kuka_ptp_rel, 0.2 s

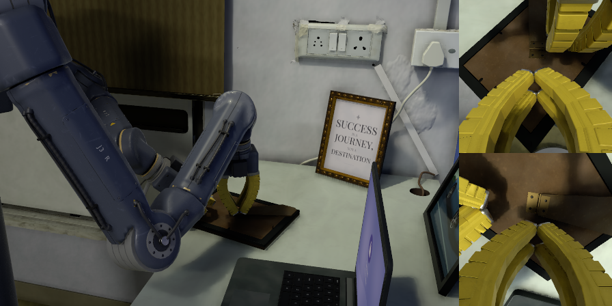R joints 14 20 -8 112 136 159 73, 493 -303 44, 8 2 -100, 81 -58 5, 0. L joints 54 -3 -107 98 30 -92 116, 461 -235 41, 65 -38 -65, -50 -87 0, 0. Camera -248 -1014 571, 66 66 -35, 71 -70 1

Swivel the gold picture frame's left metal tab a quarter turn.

R: PTP_REL {A1 -1.27, A2 -1.63, A3 1.68, A4 -0.70, A5 -0.05, A6 -2.54, A7 -0.35}
L: PTP_REL {A1 0.27, A2 -0.32, A3 -1.11, A4 -1.03, A5 -0.52, A6 1.12, A7 0.71}
